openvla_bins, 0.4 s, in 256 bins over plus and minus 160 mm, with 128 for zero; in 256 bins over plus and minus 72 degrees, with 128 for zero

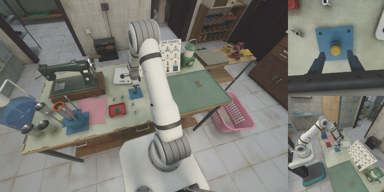R -72 -69 941, 0 58 81, -26 -78 56, 52. Base. Camera 801, 0 -58 -81

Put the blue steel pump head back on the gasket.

127 141 146 128 128 128 121 128 128 128
